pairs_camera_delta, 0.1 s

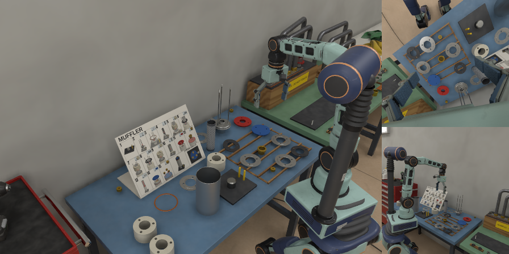R 359 -108 1545, 0 82 57, -90 25 -36, 138. Base. Camera 1144, 0 -82 -57

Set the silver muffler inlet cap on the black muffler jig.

grip=-16
